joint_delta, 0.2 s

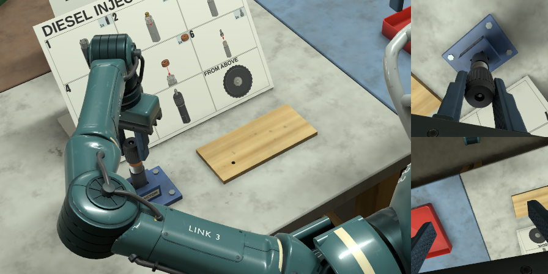R joints 144 31 -91 88 -42 115 -112, 327 -131 367, 0 0 -100, 0 100 0, 110. L joints 132 52 -127 89 -66 89 161, 482 332 131, 0 0 -100, 75 66 0, 30. Torso joints 257. Base. Camera -317 545 978, 64 -28 -71, -47 -88 -7

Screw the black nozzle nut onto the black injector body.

L498501500502498498501495 B500500500
